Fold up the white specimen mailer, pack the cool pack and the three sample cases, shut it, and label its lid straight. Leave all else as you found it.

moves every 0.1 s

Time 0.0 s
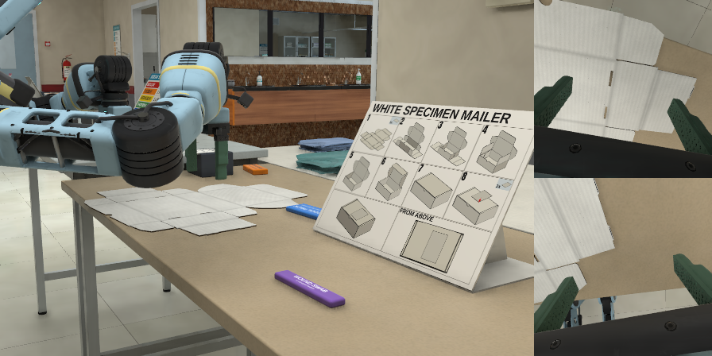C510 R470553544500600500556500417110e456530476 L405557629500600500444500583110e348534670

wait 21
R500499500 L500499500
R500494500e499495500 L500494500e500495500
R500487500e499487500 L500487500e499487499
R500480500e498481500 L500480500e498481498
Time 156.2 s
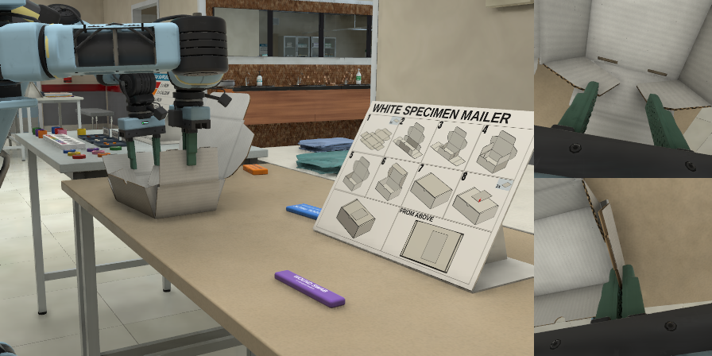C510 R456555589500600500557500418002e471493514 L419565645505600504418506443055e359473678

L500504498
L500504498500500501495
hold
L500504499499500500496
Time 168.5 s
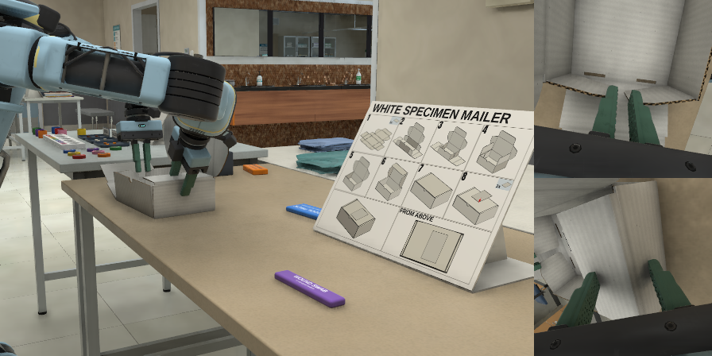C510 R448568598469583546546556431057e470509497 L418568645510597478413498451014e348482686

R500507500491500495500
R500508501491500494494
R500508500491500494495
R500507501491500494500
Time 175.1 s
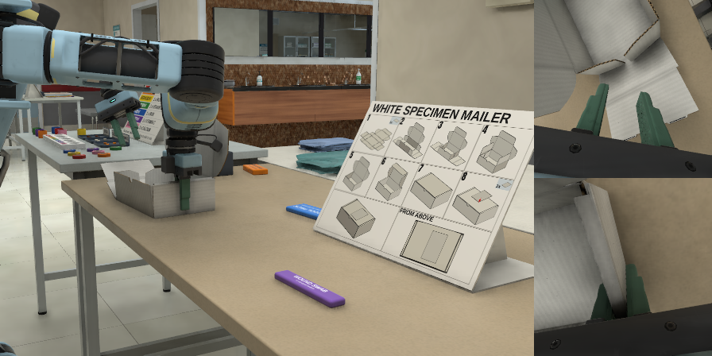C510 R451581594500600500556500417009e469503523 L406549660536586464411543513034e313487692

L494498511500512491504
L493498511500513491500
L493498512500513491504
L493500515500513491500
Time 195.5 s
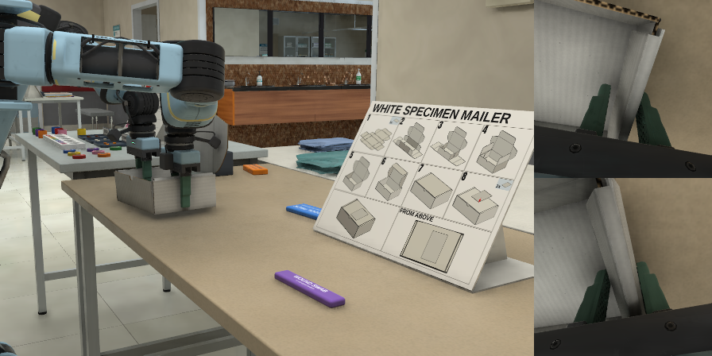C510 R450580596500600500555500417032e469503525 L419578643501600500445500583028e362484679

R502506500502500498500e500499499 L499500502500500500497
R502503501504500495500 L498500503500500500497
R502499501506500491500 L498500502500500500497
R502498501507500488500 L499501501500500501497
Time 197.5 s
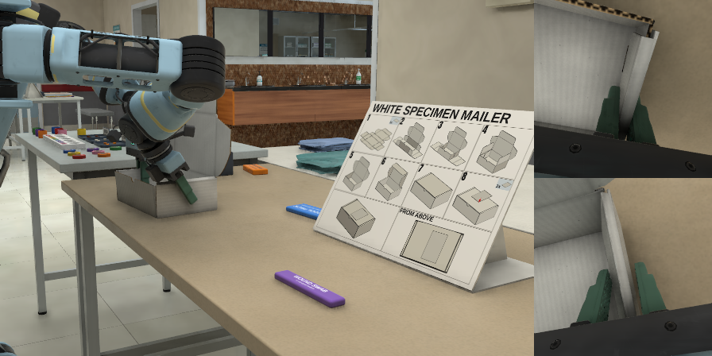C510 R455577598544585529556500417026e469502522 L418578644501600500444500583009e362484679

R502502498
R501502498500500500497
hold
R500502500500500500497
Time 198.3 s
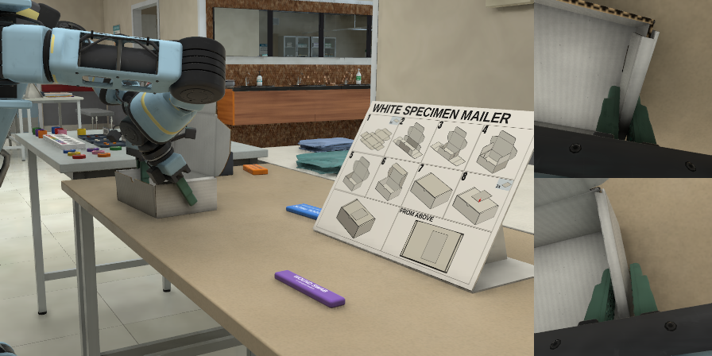C510 R455578598543585530556501417015e469503521 L418578644501600500444500583009e362484679

hold
R500500500499500500497
hold
R501500500500500499497
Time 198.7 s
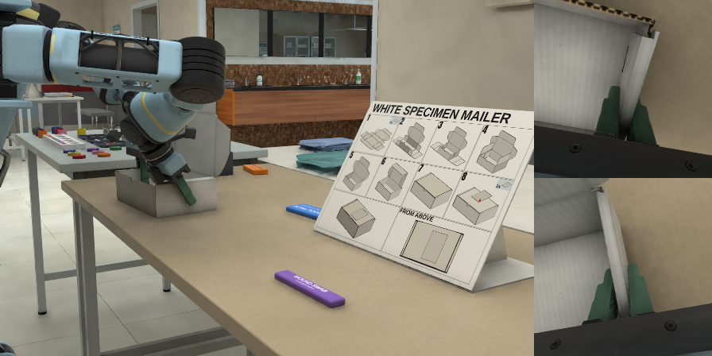C510 R455578598543585529556500417012e469503521 L418578644501600500444500583009e362484679

hold
R500502500
R500504500
R500506500
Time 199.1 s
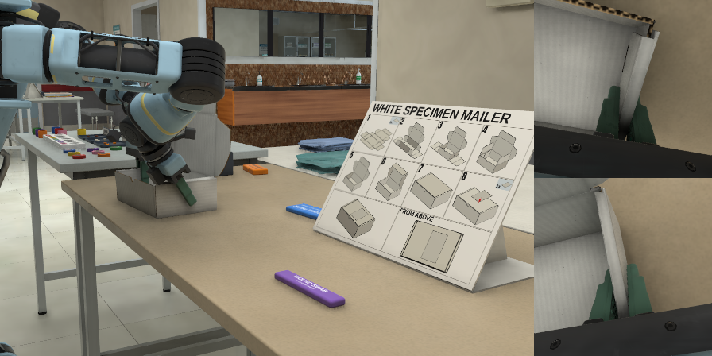C510 R455579598544585530556500417011e469503521 L418578644501600500444500583009e362484679

R500507500
R500507500
R499506500
R500507500500500501497
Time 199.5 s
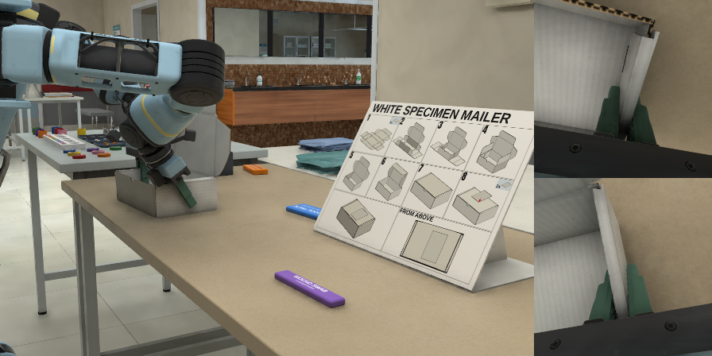C510 R455579598544585530556500417011e469504521 L418578644501600500444500583009e362484679

R500508500500500501508
R500508501500500500508 L500500500
hold
hold
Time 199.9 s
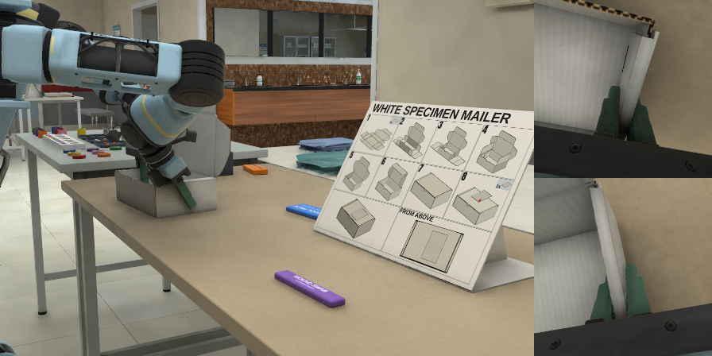C510 R455580598543585529556500417009e469504521 L418578644501600500444500583009e361484679

hold
R500506501
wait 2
R500508501
R500509501
R500511501
R499511500
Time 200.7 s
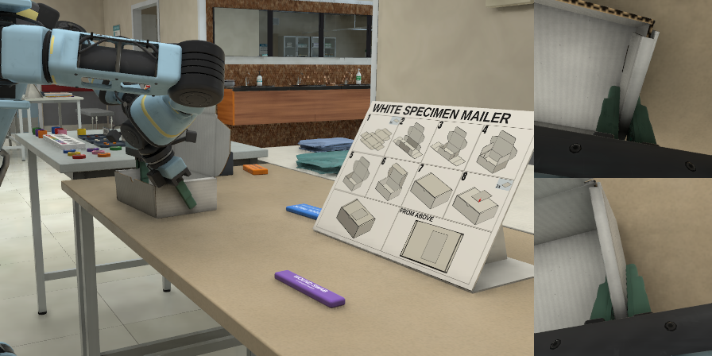C510 R455580598543586529556500417010e469504521 L418578644501600500444500583009e362484679

hold
hold
R500510501
hold
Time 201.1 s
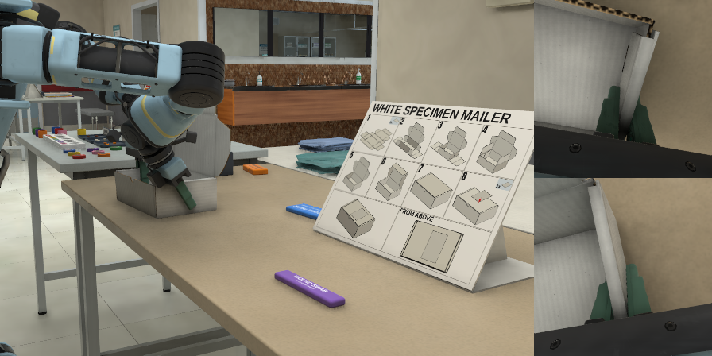C510 R455581598543586529556500417010e469504521 L418578644501600500444500583009e361484679

hold
hold
R500511501e499504504
R500512501
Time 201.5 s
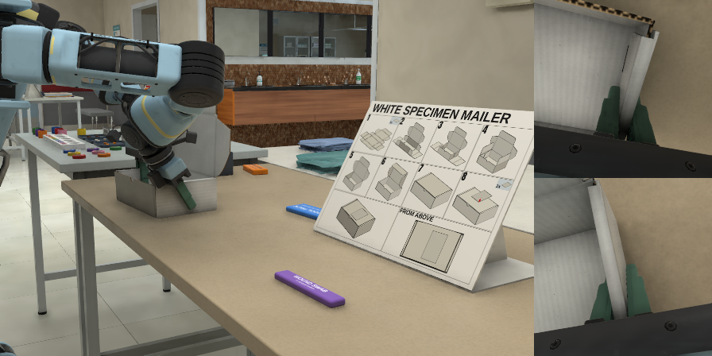C510 R455581598543586529556500417010e469504522 L418578644501600500444500583009e361484679

R500512501
R500513501
hold
hold
R500513501501500498524
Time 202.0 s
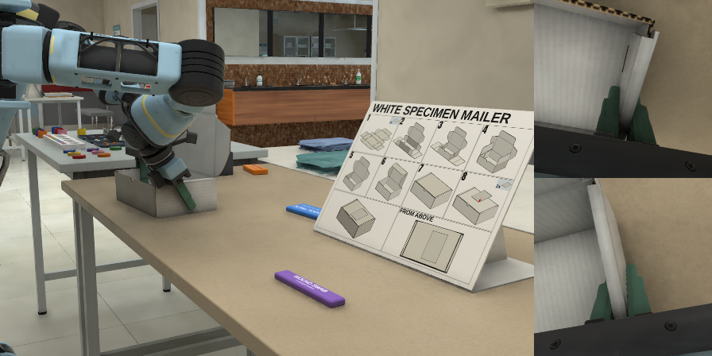C510 R455581598542586528556500417011e469504522 L418578644501600500444500583009e361484679

hold
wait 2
R501510501
R501508501
R501505501
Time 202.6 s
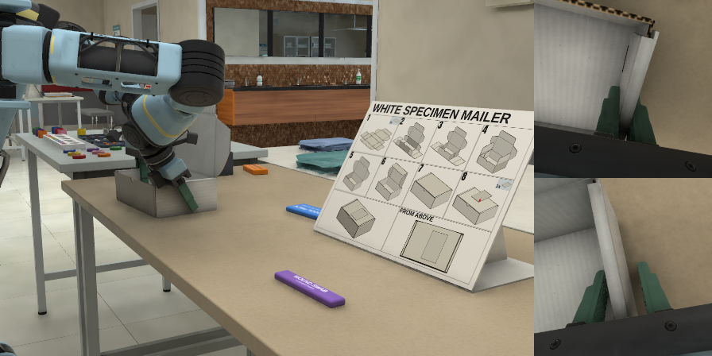C510 R455581598541587529556501417034e469504521 L418578644501600500444500583009e361484679

R500500501
R498495500
R496491499
R496491498
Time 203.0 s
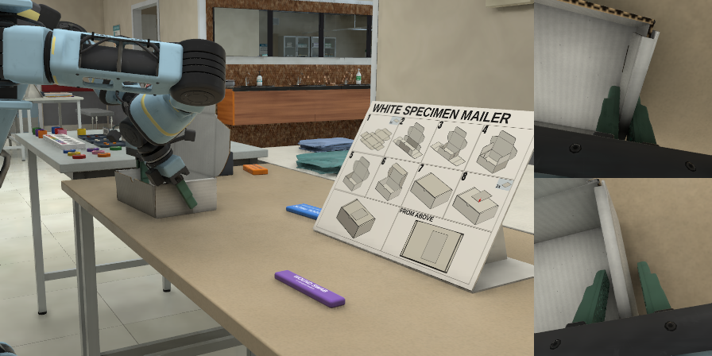C510 R454579597543586529556500417034e469503522 L418578644501600500444500583009e361484679

R498495499
hold
hold
hold
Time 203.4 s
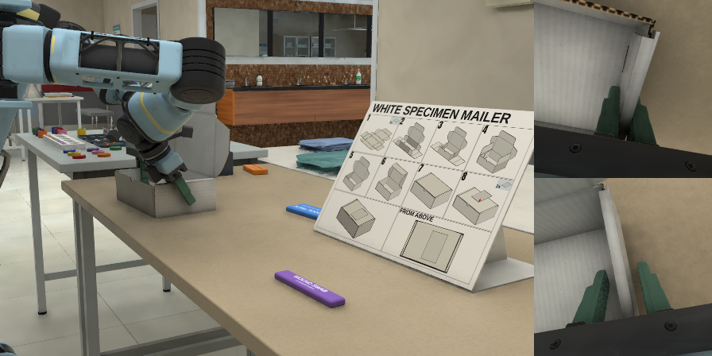C510 R453577597544585529556500417034e469503522 L418578644501600500444500583009e361484679

R498492498 L499500501500500500525
R495482497e501487498
R494473495e502481497 L500498500
R493468494e502479495 L500496500
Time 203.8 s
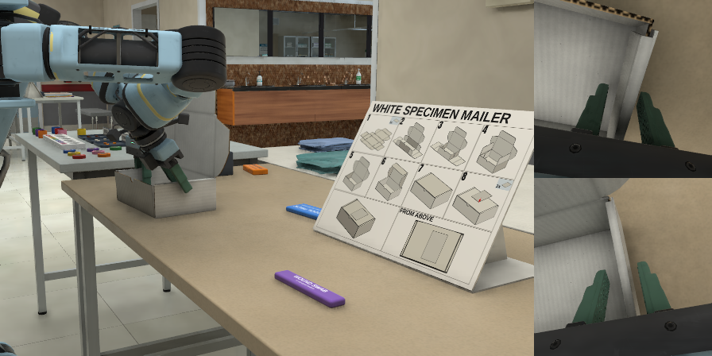C510 R451568595544585529556500417034e470498521 L418578644501600500444500583034e361484679

R494470494e501482494 L500492500
R496472496500499500503e500483494 L501486499
R499479495498495500500e501484491 L500482499
R502483495496491501506 L499477500
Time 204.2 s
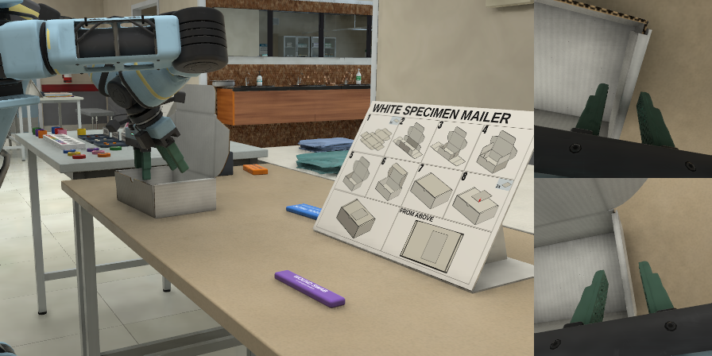C510 R450557593542586530560499420041e470490517 L418571644501600500444500583034e360480679

R505485491495488501500 L499475500e494484500
R507486488494485501505 L499476499500500500504
R509488485494485501500 L499478499500499500500
R510490484494485502503 L498480500501498500503
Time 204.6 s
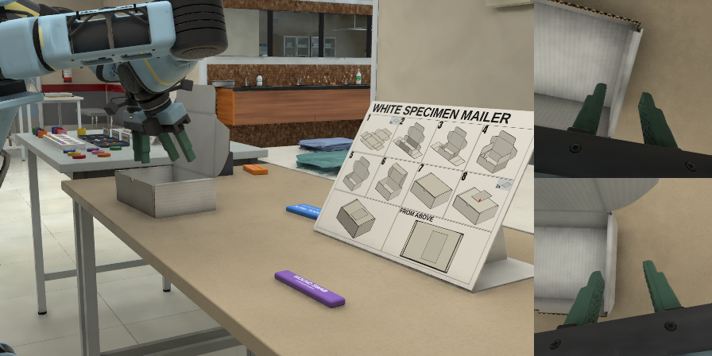C510 R453551588534589531576493435049e471484507 L417560644501600500444500583041e357474680

R509493484494485502500 L494482503503496498500
R509495484494485501504 L491483508504494497505
R507498486494485501500 L486484512504493497500
R506500488494486501504e497495485 L482485516505493496505e476486506
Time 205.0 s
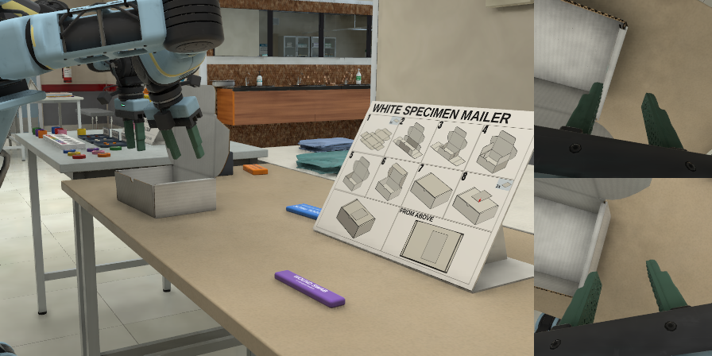C510 R457549581525592529589490456057e470482495 L412552647506600507436498577051e350469681

R507500490494486501500e497494487 L480486518505493496500e473487506
R507500491494485501504 L481487518505493496506e473496508
R508501491494485501500 L483491517505493497500e475502509
R509499492494485501504 L487490516505493496506e478503507
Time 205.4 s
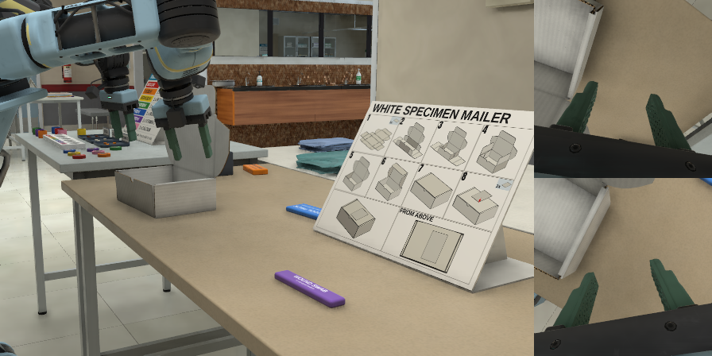C510 R460549577517595526597489478065e469480490 L404547655511598515428497569063e338466684

R509501492494485502500 L487493515505492496500e480503506
R508501493494485501503 L487493515506492496506e481504506
R509500493494485501500 L488493515506491496500e483505505
R510501494494485501504 L488495515506491496506e484507505
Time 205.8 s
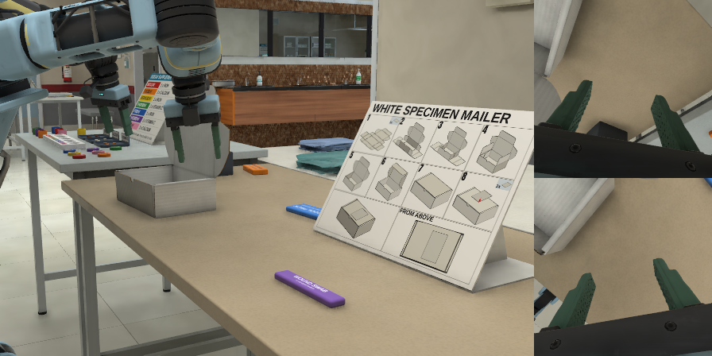C510 R464549574510598520599490502072e468480488 L399544662514596526419496559075e330468687

R511501494494485501500 L489495516506491495500
R511501495494486501504 L490496516506491495506
R511502495494486501500 L489497515506492496500e486508504
R511501495494485501504 L489496515506492495506e484512505
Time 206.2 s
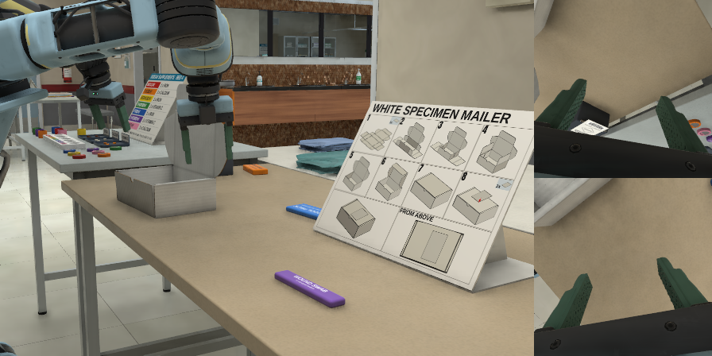C510 R469550572504599513597493525080e469480489 L394542669517592536412498548087e322471689

R511502497494485501500 L489497515506491495500e486510504
R511502498494485501504 L490497515506491496503
R511502498494485501500 L492499512505493497500
R511501498494486501500 L495500508504495497500
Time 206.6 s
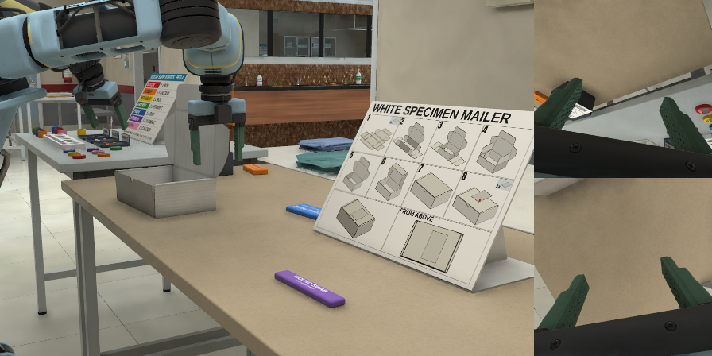C510 R474551571501600504588498547084e469480492 L390541674518587546407500537090e317474690

R509501500495488501500 L498500504
R506501500497492500500
R503501500498496500500
R501501500499499500504
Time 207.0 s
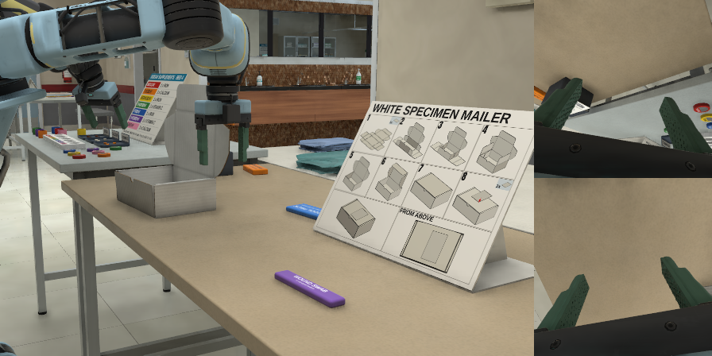C510 R476551571499600500583501556084e470481495 L389541675518586547407500536090e317475690

hold
hold
R500500500500500500497
hold
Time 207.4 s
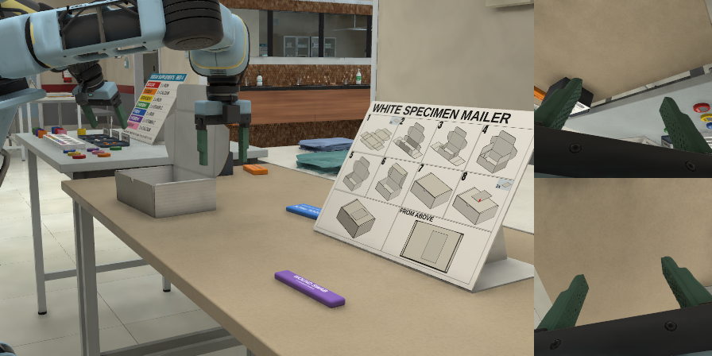C510 R476551571500600499583501556085e470481496 L389541675518586547407500536090e317474690

hold
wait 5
B503500500
B513500500
B527500500
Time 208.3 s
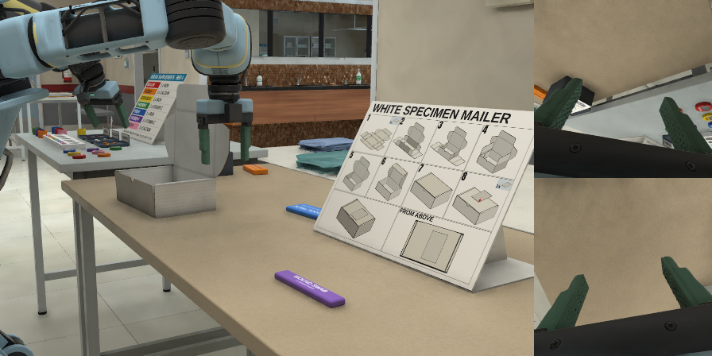C510 R479550572500600500583500556085e472481497 L392540676519586547407501536090e319474691

B540500500
L504502502 B550500500
R502501501 B556500500
B559500500
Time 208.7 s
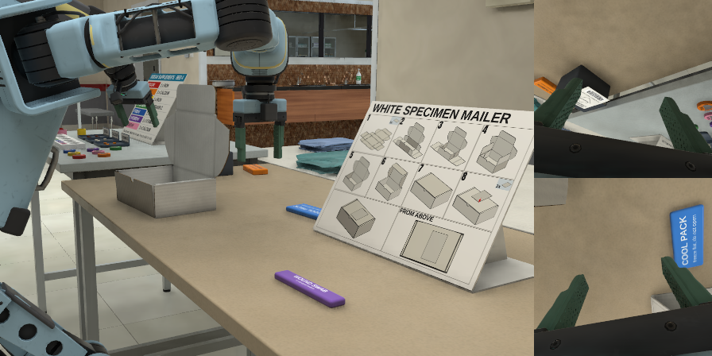C510 R498551585500600499583501556085e489481508 L411541689518586547407500536090e336474703

B559500500
B555500499
B547500499
B536500500
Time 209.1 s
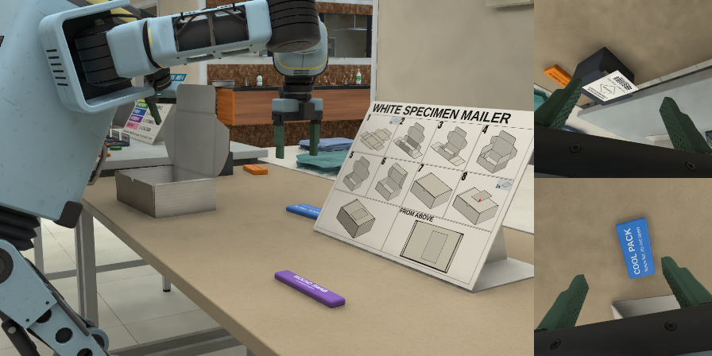C510 R518551599499600499583501556085e509481522 L431541703518587547407500536090e356474716

B524500500
B511500500
hold
hold
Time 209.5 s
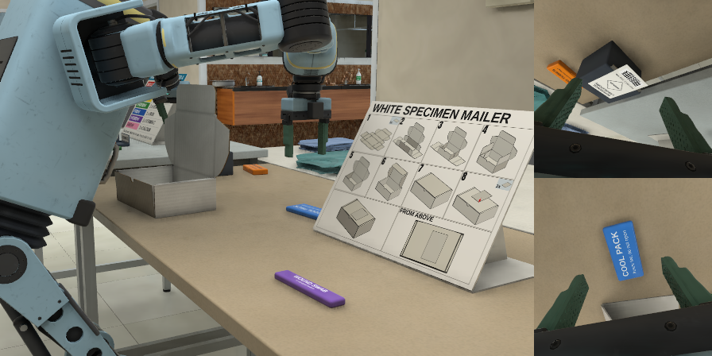C510 R521551601499600499583501556085e514481526 L434541705518587547407500536090e362474720

hold
hold
hold
hold
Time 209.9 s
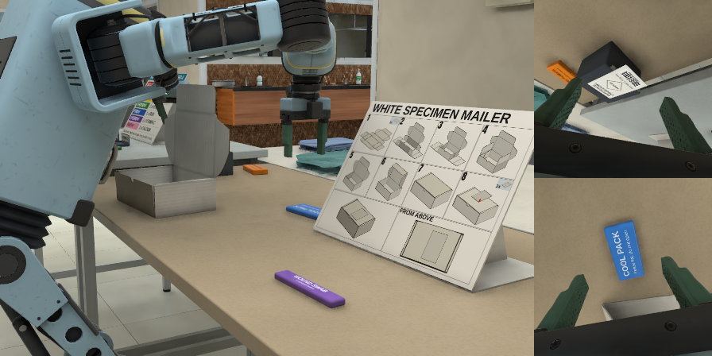C510 R521551601500600499583501556085e514481525 L434541705518587547407500536090e362474720

hold
R506501502498499498500 L509500500501499500500
R514503506496498496505 L519500501501498500503
R522506508493496493500 L530501503501497500500
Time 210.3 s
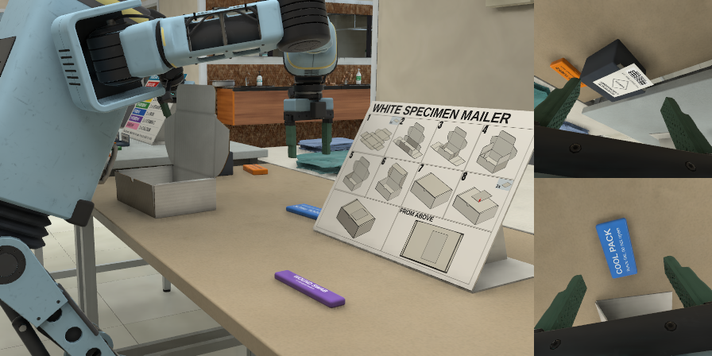C510 R525552602504600495582500558090e515481528 L440541705517586548406500534093e367473720

R528507509491495491500 L537503505502496499495
R530507508491495491500 L538504506503495499500
R530507507491495490500e499499529 L536505507503495500500e539497490
R529508506490495490500e498500529 L535506507503495500500
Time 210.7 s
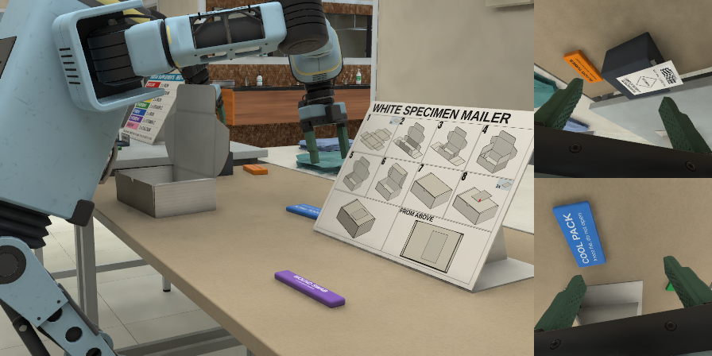C510 R538555606519596482576497564090e515481541 L457543708513584553404499527088e384472716

R529507505491495490500e497501526 L533508508502495499500
R528507502491495490500 L531510510502495499500
R528506501491495490504 L531509511503496499503
R526512498491495491500 L527514511503496499500
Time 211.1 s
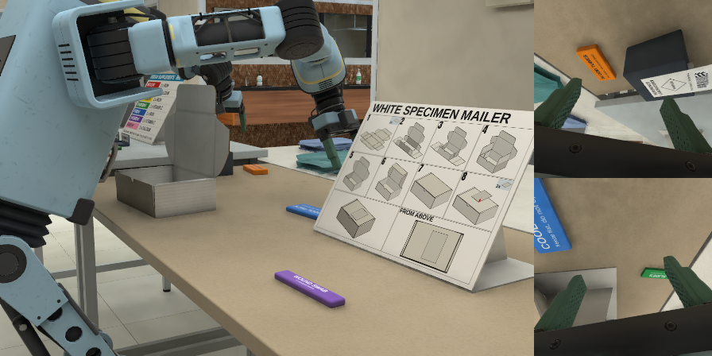C510 R551559607534589471571496571094e513483552 L470548713510582557402499519091e398475712

R527508498492495491500 L526512513503495499494
R527508496492496491500 L524512514503495499500
R527509494491496491500 L523512514503496499495
R528509492492495491500e500515509 L521513516503495499500
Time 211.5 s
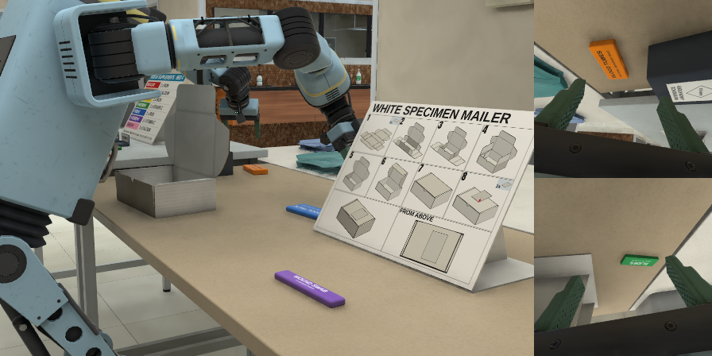C510 R563562605548579462565496576094e512487558 L481553719506579561401499511083e408480707

R528510490492495491500e500518505 L519516518503495499500
R528510487492496492500e500518504 L517519519503495499500
R529508487492496491500e500519502 L516521520503495499497
R528512484492496491500 L512528520503494500507
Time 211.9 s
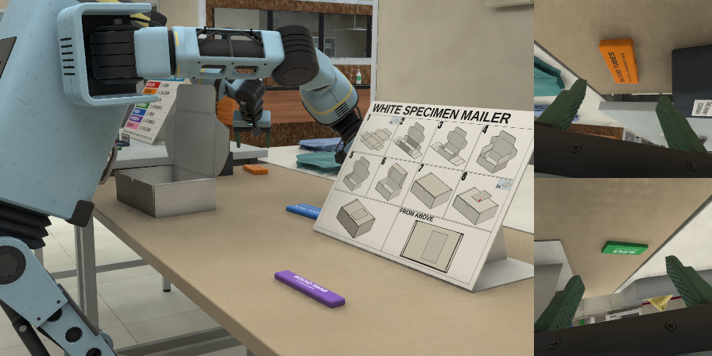C510 R576567599560567457560498580094e512495560 L488562728501577564400499502080e416489702

R528509483492496492500 L510526520503494499500
R522507486493496493500e499515499 L507522517502496499500
R514507490495497495500e499515497 L505517513502498500500
R507503494 L503509507
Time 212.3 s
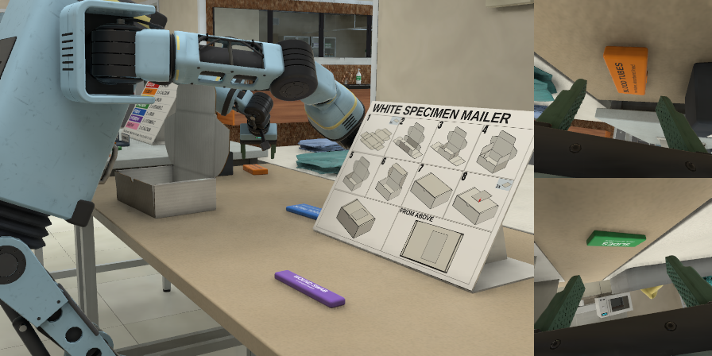C510 R584570594568558454556500583094e512502560 L491571735498574567400500497080e422498697

R502501498
hold
hold
hold
hold
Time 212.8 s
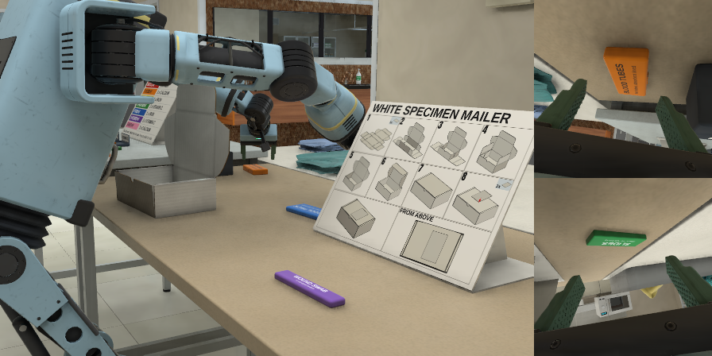C510 R585570593568558454556500583094e512503560 L491571735498574567400500497080e422499697

R503501498 L500501503500499500500
R506503495499501499500 L499503506
R509506493499502499500 L499505509499499500500
R511508493499503499500 L498507512499499500500
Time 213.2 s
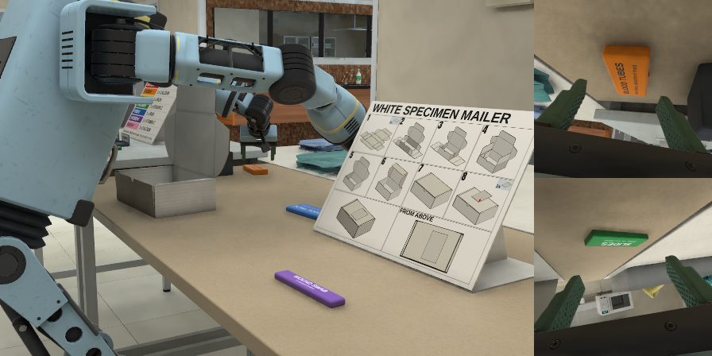C510 R587572591567557453557500582094e511505561 L491572737497575566400500496080e422500697

R511508492499503498500 L498509511
R509510493499503498500 L498510509500499500500
R507510495499503499500 L499509506499498500500
R505511496499502499500 L498511504
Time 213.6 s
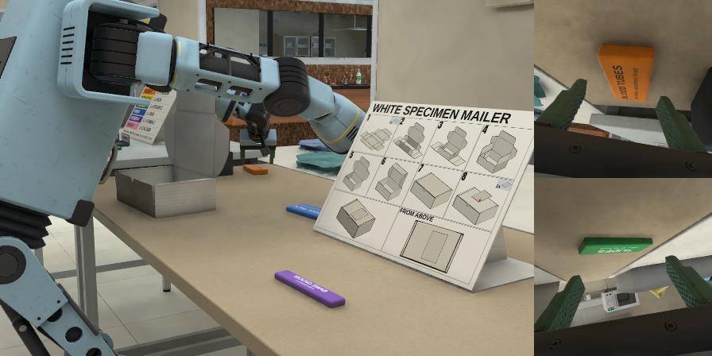C510 R591576588566554448561500579094e508512565 L490576741495575565400500493080e423504696

R503512497500501499500 L498512504
R502512497 L499511503
R502511498 L500510501
R501509499 L500508501
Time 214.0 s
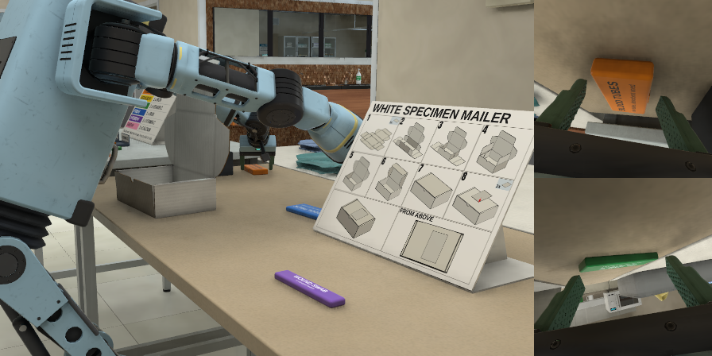C510 R592581587566554448562500578094e505517568 L490581743495576565400500493080e423507695

R500505500
hold
L500500500
hold
R500500500500500500497 L500500500500500499497
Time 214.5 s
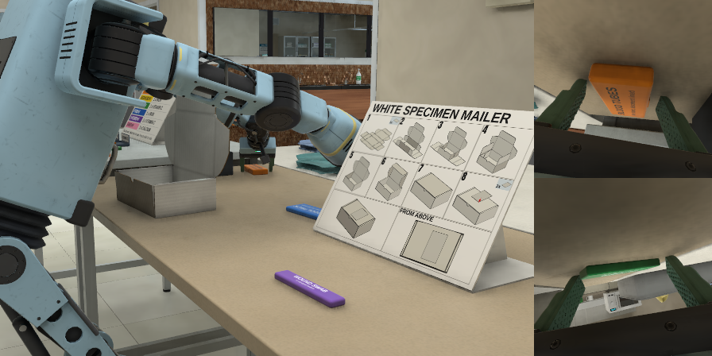C510 R592582587566554448562500578094e505519569 L490582743495576565400500493080e424508694

R500500500500500500496 L500500500500500499496
R500499500500500500508 L500500500
R500500500500500500497 L500501499500500501497
hold
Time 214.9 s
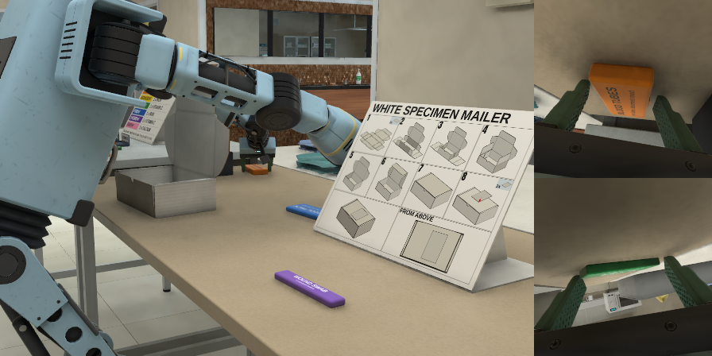C510 R592582587566554448562500578087e505519569 L490582743495575565400500493073e423508694

R500501500500500500497 L500500500500500500500
hold
R500500500500500500497 L500500500500500500497
L500500500500500500496
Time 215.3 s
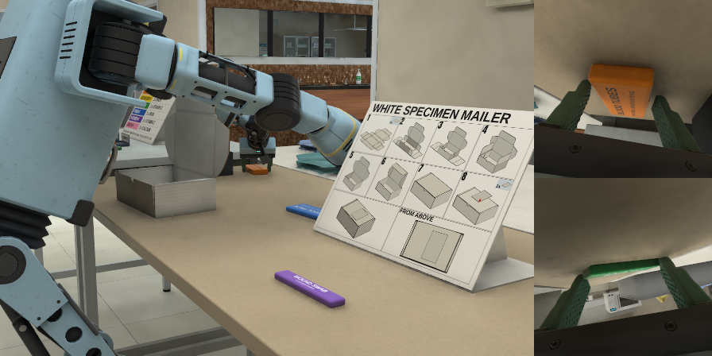C510 R592582587566554448562500578081e505519569 L490582743495575565400500493070e423508694

R500500500500500500497
hold
R500499500500500500497
hold
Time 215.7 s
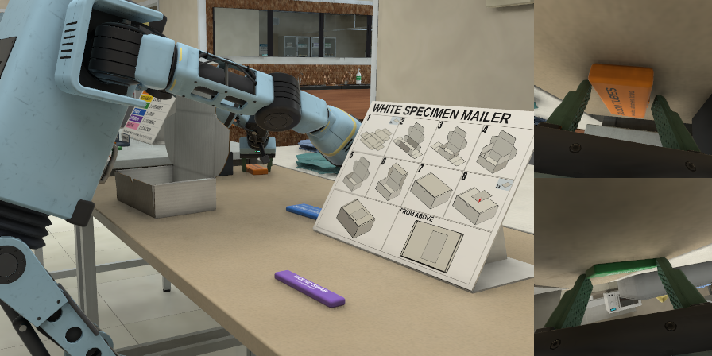C510 R592582587566554448562500578075e505519569 L490582743495575565400500493069e423508694

R500500500500500500497 L500500500500500500497
L500500500500500500508
R500501501500500500497 L500500500500500500497
hold
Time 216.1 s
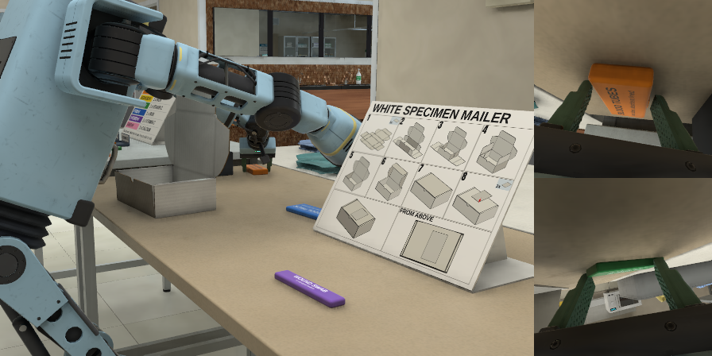C510 R593582587566554448562500578069e504519569 L490582743495575565400500493067e423508694

R500501500500500500497
hold
hold
hold
R500500500500500500497 L501500500500500500497
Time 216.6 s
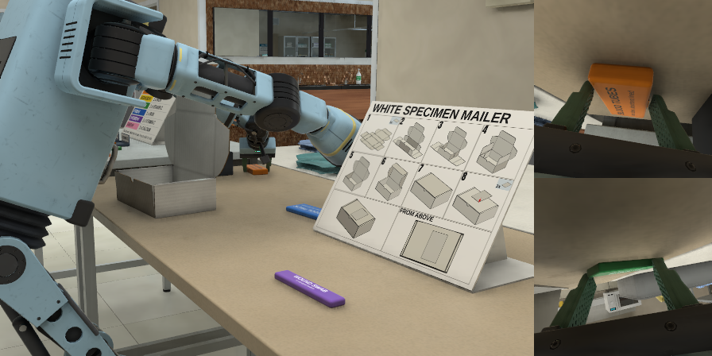C510 R592582587566554448562500578066e504519569 L490582743495575565400500493063e423508694

R500500500500500500508 L501500500500500500508
R500500500500500500497 L500500499500500500497
hold
L500500501500500500497
